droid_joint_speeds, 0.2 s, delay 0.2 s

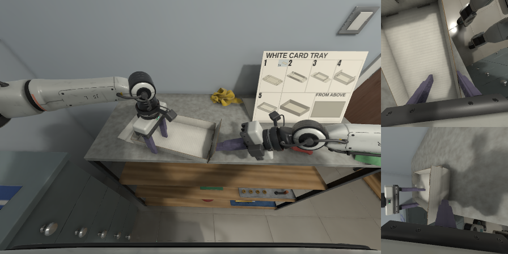R joints 103 64 -129 125 -80 16 66, 417 -102 934, 28 71 -65, -24 -60 -76, 0. L joints 89 33 -97 101 -93 82 -43, 455 127 908, 2 0 -100, -93 36 -2, 73. Torso joints 385. Base. Head 0 49. Camera 147 0 1352, 66 0 -75, 0 -100 0

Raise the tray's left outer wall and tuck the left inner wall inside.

[-0.07, -0.04, 0.11, -0.05, 0.20, 0.07, -0.24, 1.00, 0.01, -0.06, -0.01, -0.07, 0.05, 0.07, -0.01, 0.43, 0.000, 0.000, 0.000, 0.00, 0.00, 0.00]
